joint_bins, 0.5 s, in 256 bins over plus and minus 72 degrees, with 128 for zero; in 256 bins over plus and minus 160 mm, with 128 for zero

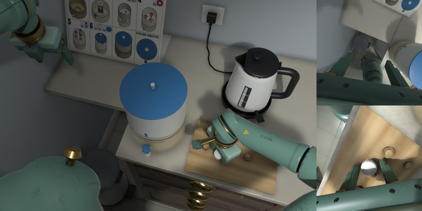R joints 96 60 -111 117 -124 86 87, 404 -284 33, -1 0 -100, 81 58 -1, 50. L joints 124 38 -92 92 147 -123 97, 503 199 343, 17 1 -98, 0 -100 -1, 80. Torso joints 363. Camera 60 -184 919, 49 12 -86, 14 -99 -6

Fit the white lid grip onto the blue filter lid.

128 128 128 128 128 128 128 116 127 123 127 119 130 126 125 215 128
